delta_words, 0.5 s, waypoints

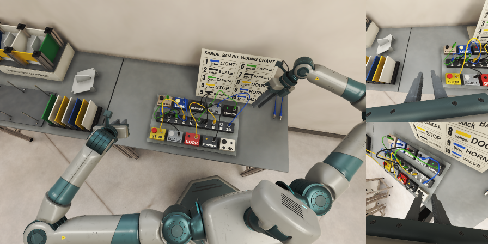R 366 914 430, -44 87 -22, 87 47 15, 28. L -286 888 329, -1 82 58, 100 0 1, 24. Base. Camera 1157, 0 94 35, 100 0 0

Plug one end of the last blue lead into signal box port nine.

R right 128 down 46 away 26 tipnear 22 cw 13 tipright 10 L right 0 B500500500
